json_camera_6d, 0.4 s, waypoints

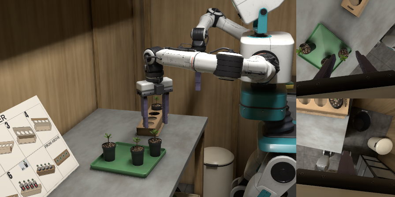R 240 -50 1922, 2 95 30, 24 -30 92, 0. L 28 90 1519, 3 95 32, 89 -16 42, 72. Base. Camera 681, -3 -95 -30
{"right": {"position": [0.240, -0.050, 1.922], "rotation": [-0.972, -0.050, 0.231, 0.236, -0.299, 0.925], "gripper": 0.000}, "left": {"position": [0.028, 0.090, 1.519], "rotation": [-0.455, -0.270, 0.849, 0.890, -0.165, 0.424], "gripper": 0.072}, "base": [0.000, 0.000, 0.000]}

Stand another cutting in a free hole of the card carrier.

{"right": {"position": [0.239, -0.050, 1.922], "rotation": [-0.972, -0.050, 0.231, 0.236, -0.300, 0.924], "gripper": 0.000}, "left": {"position": [0.028, 0.101, 1.502], "rotation": [-0.463, -0.261, 0.847, 0.886, -0.162, 0.434], "gripper": 0.072}, "base": [0.000, 0.000, 0.000]}
